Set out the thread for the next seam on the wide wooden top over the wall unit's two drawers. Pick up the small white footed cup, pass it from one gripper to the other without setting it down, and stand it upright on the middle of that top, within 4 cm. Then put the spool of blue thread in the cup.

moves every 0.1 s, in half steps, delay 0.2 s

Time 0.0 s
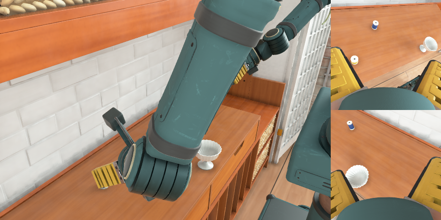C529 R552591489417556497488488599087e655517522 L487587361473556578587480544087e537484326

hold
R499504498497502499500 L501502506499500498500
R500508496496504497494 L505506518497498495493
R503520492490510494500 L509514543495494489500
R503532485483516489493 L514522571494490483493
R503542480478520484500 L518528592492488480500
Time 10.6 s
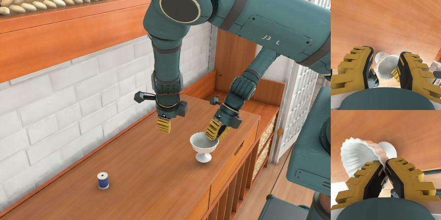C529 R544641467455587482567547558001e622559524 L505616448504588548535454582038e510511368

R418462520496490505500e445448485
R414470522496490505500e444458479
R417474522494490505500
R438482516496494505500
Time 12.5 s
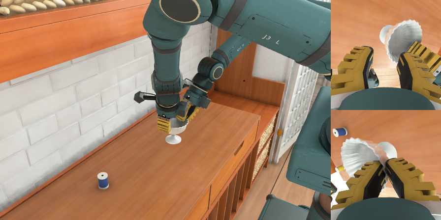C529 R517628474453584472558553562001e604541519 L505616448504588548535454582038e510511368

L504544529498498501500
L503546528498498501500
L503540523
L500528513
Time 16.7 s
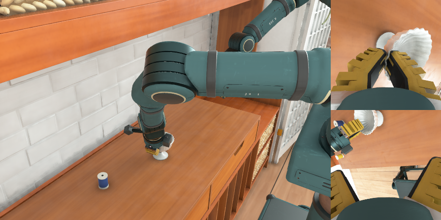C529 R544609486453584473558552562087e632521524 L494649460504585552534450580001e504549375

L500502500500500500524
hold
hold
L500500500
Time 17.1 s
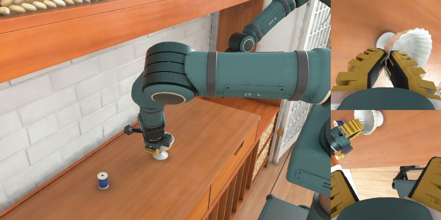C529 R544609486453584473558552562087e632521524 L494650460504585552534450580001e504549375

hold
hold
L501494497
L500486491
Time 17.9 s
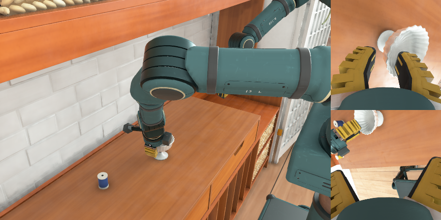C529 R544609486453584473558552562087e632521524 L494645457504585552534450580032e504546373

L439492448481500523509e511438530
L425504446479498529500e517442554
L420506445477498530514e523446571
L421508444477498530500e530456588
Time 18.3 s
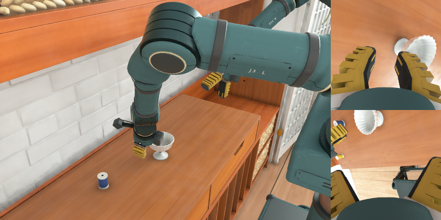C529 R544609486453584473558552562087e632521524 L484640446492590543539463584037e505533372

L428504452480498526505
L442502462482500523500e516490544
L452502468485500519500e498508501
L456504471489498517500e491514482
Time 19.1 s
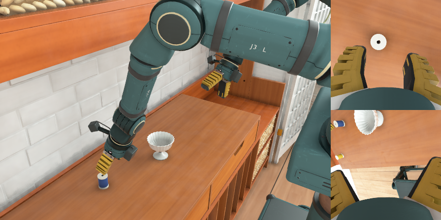C529 R544609486453584473558552562087e632520524 L460642429463590521544498590054e509526386

L497500499
hold
hold
L498504501
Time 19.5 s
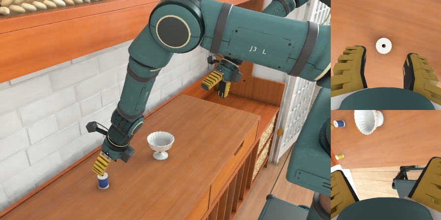C529 R544609486453584473558552562087e632520523 L458642428461590520544500590054e509527385

L496510502498500501500
L493524504
L488536506
L483542506
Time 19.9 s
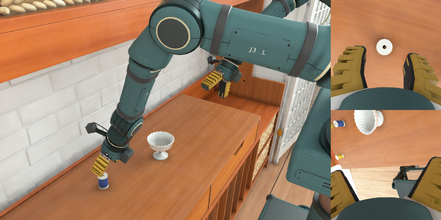C529 R544609486453584473558552562087e632520524 L458644428461590519544500590054e509528386

L483540506
L485534506
L488526506
L491518505e498524501
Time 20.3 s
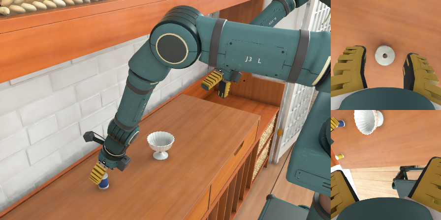C529 R544609486453584473558552562087e632520523 L454652429461590519544500590054e509536390

L494512501e495516487
Le494510485
hold
hold
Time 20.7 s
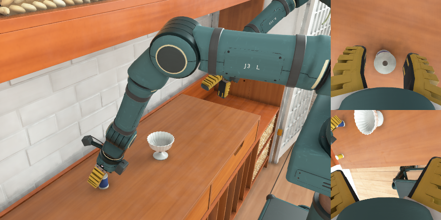C529 R544609486453584473558552562087e632520523 L453656430461590519544501590054e508541391

L500500500500500500460
L500500500500500500460
L500500500500500500460
hold
L500500500500500500460
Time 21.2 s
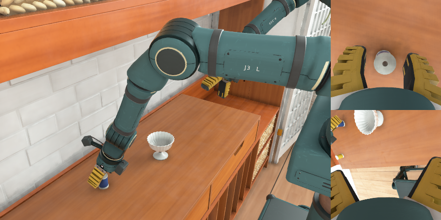C529 R544609486453584473558552562087e632521523 L453656430461590519544500590054e508542390

L500500500500500500490
L500504500500498500490
L500504500500498500490
L500504500499500498490
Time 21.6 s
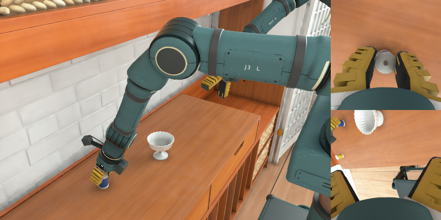C529 R544609486453584473558552562087e632521523 L453655430461590519544500590027e508542390

L500502500499500498490
L500502500500500500490
L500504500500500500490
L500504500500500500490
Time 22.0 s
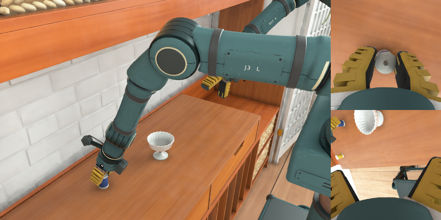C529 R544609486453584473558552562087e632521523 L453655430461590519544500590027e508542390

L500504500500500500490
hold
hold
L500496500
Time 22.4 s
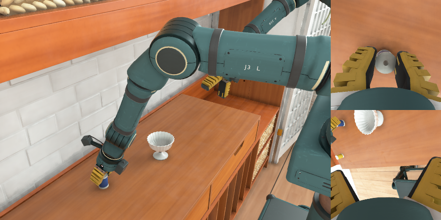C529 R544609486453584473558552562087e632521523 L453655430461590519544500590026e508542390

L500486500
L503464505
L509444509
L516434514
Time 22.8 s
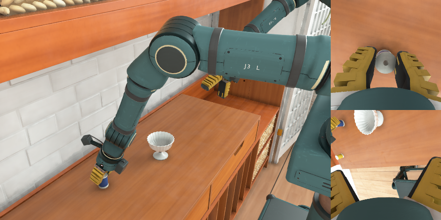C529 R544609486453584473558552562087e632521523 L453654430461590519544500590026e508541390

L523436518
L520452517500502500500
L513470511
L506490504
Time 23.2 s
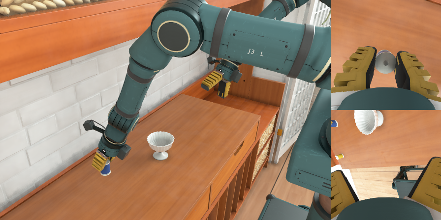C529 R544609486453584473558552562087e632521523 L456642432461590519544500590026e510529390

hold
hold
hold
L509496509
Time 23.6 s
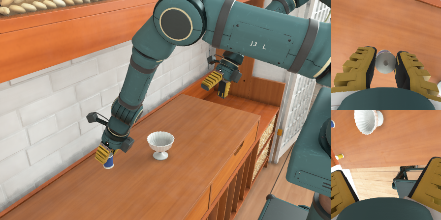C529 R544609486453584473558552562087e632521523 L457638434461590519545500589026e511525390

L522494520
L543488539498502501500
L562484556500504500500
L573480568500506500500
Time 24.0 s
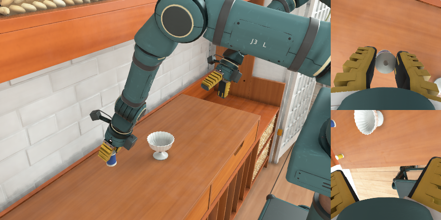C529 R544609486453584473558552562087e632521523 L460637437461590519545500589026e511524391

L577482571
L576484569500504500500
L579486570500506500500
L576490569
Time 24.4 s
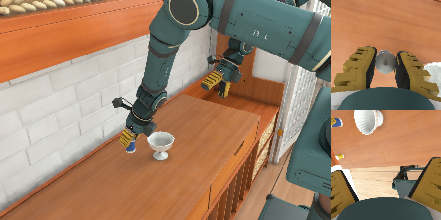C529 R544609486453584473558552562087e632521523 L474634449461590520548501588026e515519398

L571498564499504498500
L563506557
L552510548500502500500
L533510530
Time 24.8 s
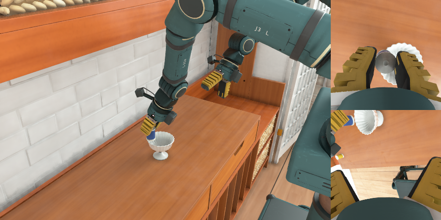C529 R544609486453584473558552562087e632521523 L491632465463590521551501586026e521518407

L520506517
hold
hold
hold
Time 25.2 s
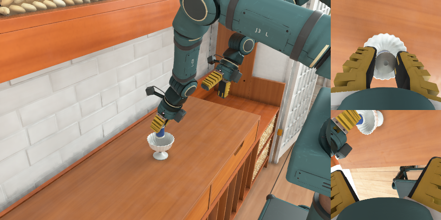C529 R544609486453584473558552562087e632521523 L498633471463590522551500586026e523520412

L500506500
L500512500
L500524500
L497534499
L499540498
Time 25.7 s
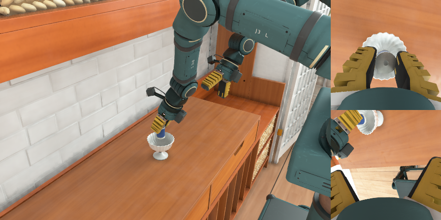C529 R544609486453584473558552562087e632521523 L498635471463590522551501586026e523521413

L499538498
L502532499
L500524500
L500516500
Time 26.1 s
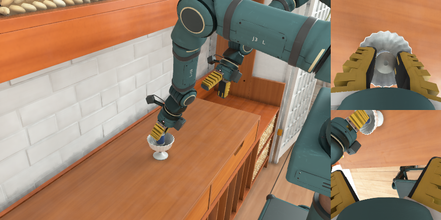C529 R544609486453584473558552562087e632521523 L498641471463590522551501586026e523528414

L500508500
hold
L500502500
hold
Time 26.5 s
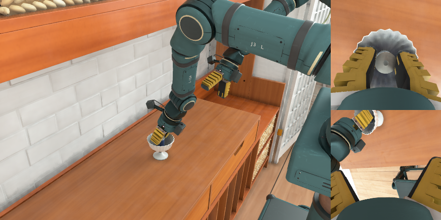C529 R544609486453584473558552562087e632521523 L498646470463590522551500586026e522531414

hold
L500502500500500500514
L500502500500500500512
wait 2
L500500500
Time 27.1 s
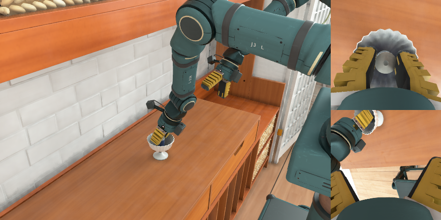C529 R544609486453584473558552562087e632521523 L498646470463590522551500586026e522531414

hold
hold
L500496500
L500492500
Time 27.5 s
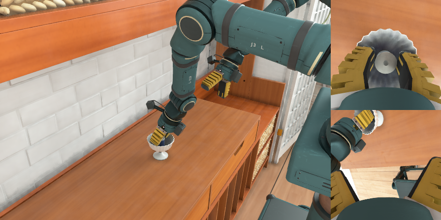C529 R544609486453584473558552562087e632521523 L498646470463590522551500586034e522531414

L500482500
L500472500
L501458497
L504450491500500500513
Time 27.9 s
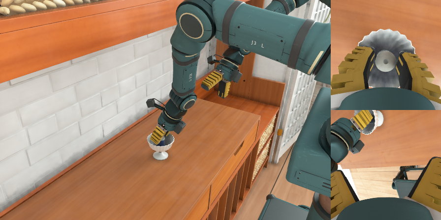C529 R544609486453584473558552562087e632521523 L498644470463590522551500586034e522530414

L510446472
L518446448500500500532
L522448430
L527450421500500500528
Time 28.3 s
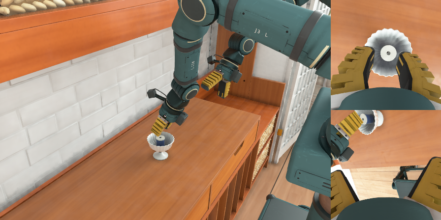C529 R544609486453584473558552562087e632521523 L499633466462590522551500586043e522520411

L528452418
L526456424499500498506
L519468445
L511482465
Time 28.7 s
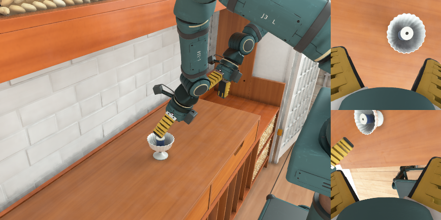C529 R544609486453584473558552562087e632521524 L504624452462590522551500586083e521507398

L505494484
L502498495
hold
hold
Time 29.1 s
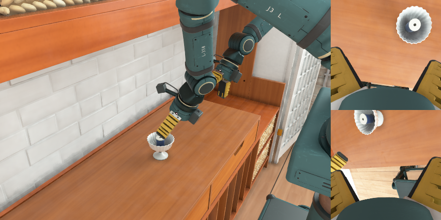C529 R544609486453584473558552562087e632521523 L507619444463590522551500586087e521501391

hold
hold
hold
hold
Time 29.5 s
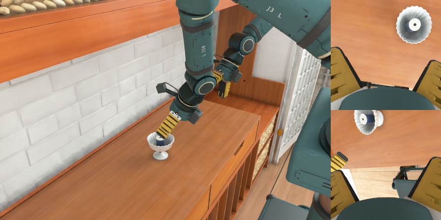C529 R544609486453584473558552562087e632521523 L507619444463590522551500586087e521501391

hold
hold
hold
hold
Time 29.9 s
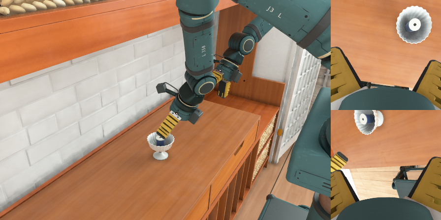C529 R544609486453584473558552562087e632521523 L507619444463590522551500586087e521501391

done
